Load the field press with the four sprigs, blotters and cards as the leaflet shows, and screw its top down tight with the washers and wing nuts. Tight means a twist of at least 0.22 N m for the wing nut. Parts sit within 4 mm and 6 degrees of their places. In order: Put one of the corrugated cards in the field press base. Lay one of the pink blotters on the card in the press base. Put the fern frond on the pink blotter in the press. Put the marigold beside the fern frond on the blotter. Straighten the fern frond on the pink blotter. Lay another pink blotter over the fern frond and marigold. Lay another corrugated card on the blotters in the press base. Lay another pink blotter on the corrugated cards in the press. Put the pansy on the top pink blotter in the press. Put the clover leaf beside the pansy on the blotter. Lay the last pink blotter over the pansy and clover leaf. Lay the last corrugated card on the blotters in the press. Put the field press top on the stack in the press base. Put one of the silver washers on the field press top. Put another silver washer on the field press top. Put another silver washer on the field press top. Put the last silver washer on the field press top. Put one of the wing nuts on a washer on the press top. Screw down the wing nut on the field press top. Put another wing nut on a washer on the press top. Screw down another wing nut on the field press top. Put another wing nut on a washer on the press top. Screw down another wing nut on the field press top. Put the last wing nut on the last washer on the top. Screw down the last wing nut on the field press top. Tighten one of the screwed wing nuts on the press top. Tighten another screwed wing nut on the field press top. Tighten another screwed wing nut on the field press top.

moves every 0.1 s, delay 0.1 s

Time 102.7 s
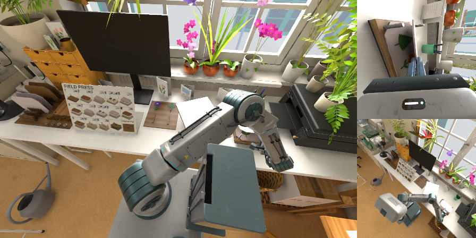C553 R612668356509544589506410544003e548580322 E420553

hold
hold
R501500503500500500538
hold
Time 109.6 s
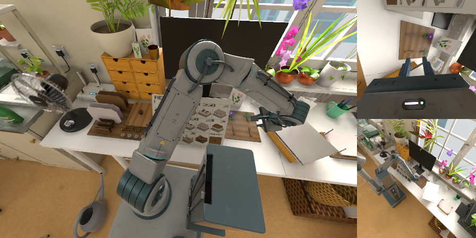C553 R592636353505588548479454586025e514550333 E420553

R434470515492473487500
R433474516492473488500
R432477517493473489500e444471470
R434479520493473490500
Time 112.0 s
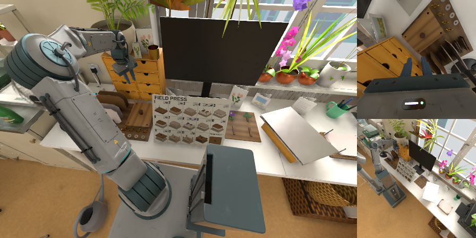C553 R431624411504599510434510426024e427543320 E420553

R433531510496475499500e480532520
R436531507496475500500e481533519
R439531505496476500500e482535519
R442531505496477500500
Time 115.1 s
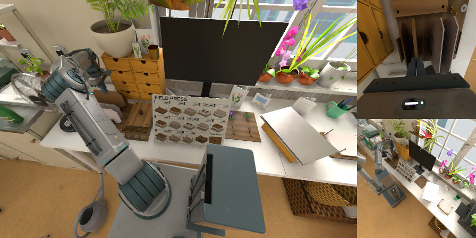C553 R386646417502600501488501401003e413572336 E420553

R509438483e510465480
R514440474e512460472
R519446468e513457466
R527464459
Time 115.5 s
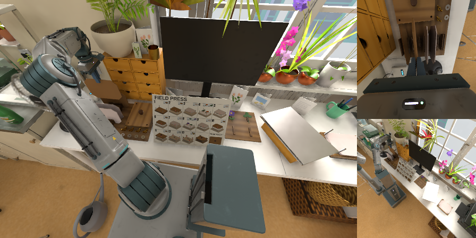C553 R390620409502600501488501401003e417557328 E420553

R533484452
R537499447
R538506447
R538514447
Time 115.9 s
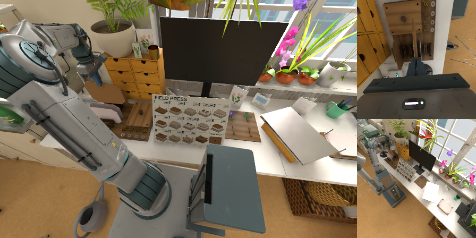C553 R404614389502600501488501401003e425539309 E420553

R537521449
R535527453
R532529459
R523524469
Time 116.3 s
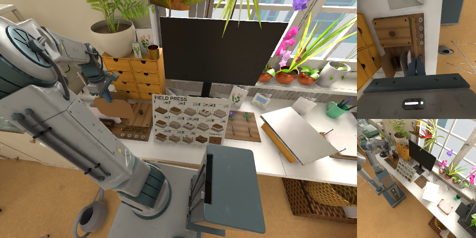C553 R420625367502600501488501401003e441525293 E420553

R515517478
R507509489
R503503496
hold
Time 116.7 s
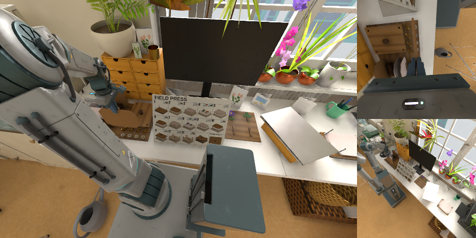C553 R424630361502600500488501401003e445524291 E420553

hold
hold
B496500500
B489500500
B480500500
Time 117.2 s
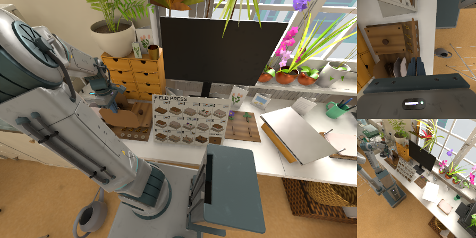C553 R425630361503600500488501401003e445524291 E420553

B472500500
B465500500
B458500500
B451500500
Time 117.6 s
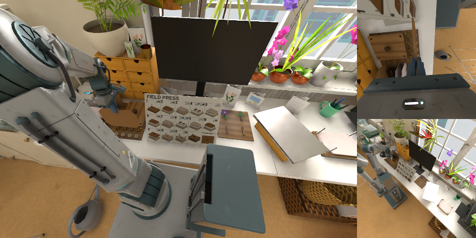C553 R424630361502600500488501401003e443524291 E420553

B444500500
B439500500
B434500500
B431500500
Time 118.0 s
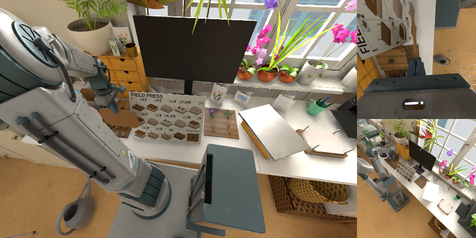C553 R424630361502600500488501401003e441524292 E420553

B428500500
B426500500
B425500500
B425500500
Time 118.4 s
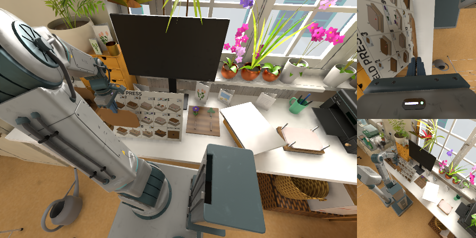C553 R424630361502600500488501401003e441524292 E420553

B426500500
B428500500
B431500500
B435500500
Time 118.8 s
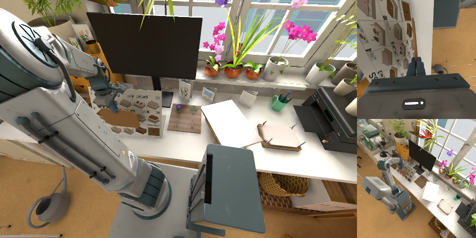C553 R424630361502600500488501401003e445524291 E420553

B439500500
B444500500
B450500500
B457500500
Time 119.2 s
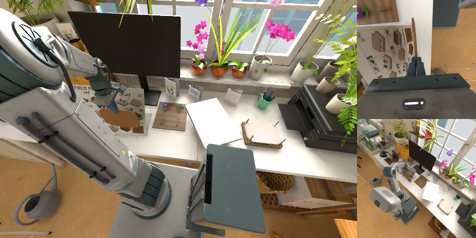C553 R424630361502600500488501401003e442524291 E420553

B464500500
B471500500
B479500500
B488500500
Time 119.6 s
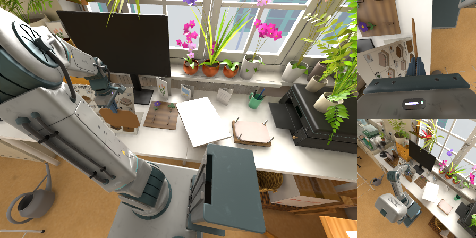C553 R424630361502600500488501401003e443524291 E420553

hold
hold
hold
hold
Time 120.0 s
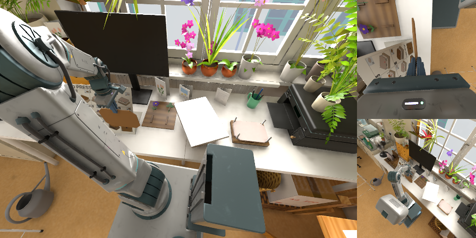C553 R424630361502600500488501401003e445524291 E420553

R514497503
R529494506
R547491510500501500500
R558489512500502500500
